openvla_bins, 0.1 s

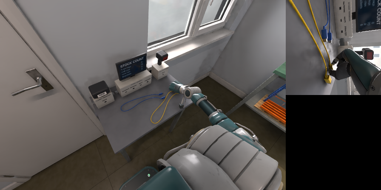R 242 -45 869, 25 -1 97, -87 -43 22, 4, tips 14 33 125, 16 61 126, 6 43 75, -10 40 66, -21 39 60. Base. Head -33 52. Camera 673, 0 -61 -79

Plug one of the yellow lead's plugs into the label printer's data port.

128 128 128 128 128 128 0 128 129 128 128 126 128 128 128 128 128 128 128 128 128 128 128 128 128 128 128
